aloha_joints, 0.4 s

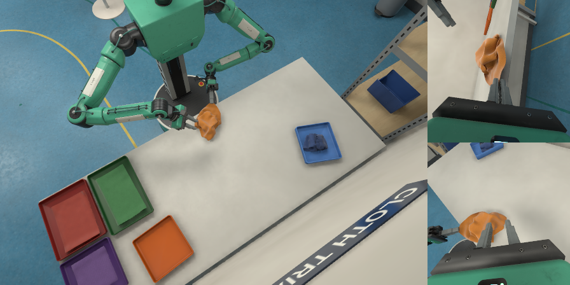R joints 66 59 -69 125 73 -55 15, 540 -147 957, 38 55 -74, 78 -62 -6, 30. L joints 40 41 -108 130 -51 -70 12, 387 44 788, 85 -46 -25, -28 0 -96, 4. Torso joints 597. Base. Camera 1022 -309 2015, -31 17 -94, 52 85 -1
[0.690, 0.721, -1.878, 2.268, -0.884, -1.227, 0.205, 0.04, 1.147, 1.024, -1.203, 2.186, 1.278, -0.967, 0.261, 0.27, 0.597, 0.000, 0.000, 0.000]

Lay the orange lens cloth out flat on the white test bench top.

[0.691, 0.722, -1.874, 2.255, -0.892, -1.217, 0.217, 0.06, 1.147, 1.024, -1.203, 2.186, 1.278, -0.968, 0.261, 0.27, 0.597, 0.000, 0.000, 0.000]
